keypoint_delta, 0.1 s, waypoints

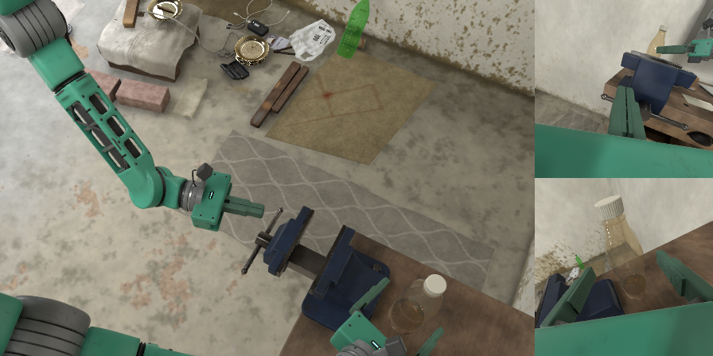R 239 841 225, 69 31 66, 69 1 -73, 104. L 2 904 436, 97 0 -24, -24 0 -97, 0. Base. Camera 986, 0 87 50, 100 0 0

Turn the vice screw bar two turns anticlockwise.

R529515528501500499500500498 L520501489501499501500500501 B500500500
